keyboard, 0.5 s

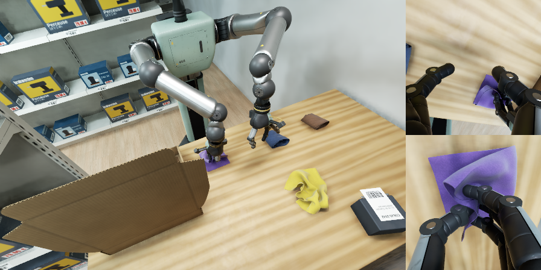R -33 751 521, -8 97 21, -35 -22 91, 0, tips 0 -6 145, 23 -4 144, 0 12 149, -23 -1 144. L 165 623 491, -2 97 -24, -77 -17 -62, 49, tips 0 34 145, 23 -103 129, 0 -33 147, -23 -103 129. Base. Camera 805, -9 74 66, 99 12 0

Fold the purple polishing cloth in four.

R> d5 f19 s13 i4 j2
